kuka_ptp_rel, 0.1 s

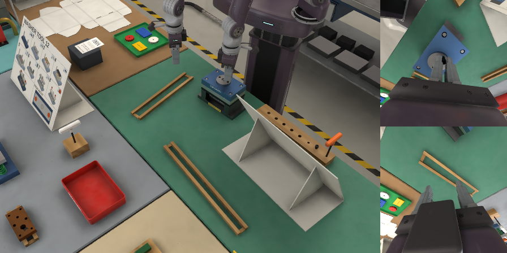R joints 3 15 49 94 1 22 -134, 396 -205 1032, 0 1 -100, 76 65 0, 60. L joints -28 28 33 103 0 16 -41, 360 27 1012, 0 0 -100, 94 35 0, 12. Torso joints 877. Base. Camera 1384 559 1974, -55 -39 -74, -57 82 0

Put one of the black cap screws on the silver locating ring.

L: PTP_REL {A1 -0.03, A2 0.14, A3 0.10, A4 -0.04, A5 -0.01, A6 -0.20, A7 0.03}
L: GRIP(0.3)
